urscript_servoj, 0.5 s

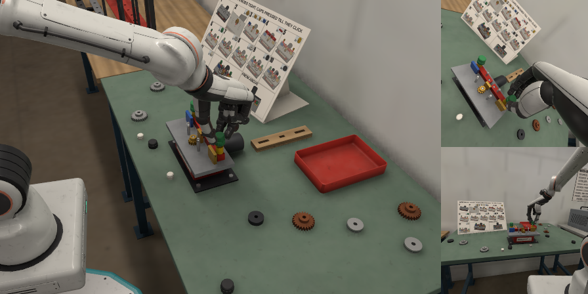R joints 0 -10 124 21 45 -68, 530 94 149, 2 -1 -100, 81 58 1, 16, tips 22 46 177, 34 82 178, 9 84 178, -15 61 79, -31 60 72. Torso joints 392. Base. Camera 358 -676 755, 17 75 -64, 98 -22 0
servoj([-0.0066, -0.1782, 2.1590, 0.3655, 0.7809, -1.1863])
rq_move(225)
set_thumb([0.022, 0.046, 0.177])
set_index([0.034, 0.082, 0.178])
set_middle([0.009, 0.084, 0.178])
set_ring([-0.015, 0.061, 0.079])
set_little([-0.031, 0.060, 0.072])
set_torso([0.392])
set_base([0.000, 0.000, 0.0000])

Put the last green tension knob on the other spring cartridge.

servoj([-0.0076, -0.1735, 2.1676, 0.3780, 0.7670, -1.1931])
rq_move(254)
set_thumb([0.023, 0.059, 0.173])
set_index([0.032, 0.075, 0.176])
set_middle([0.008, 0.078, 0.175])
set_ring([-0.015, 0.062, 0.079])
set_little([-0.031, 0.059, 0.072])
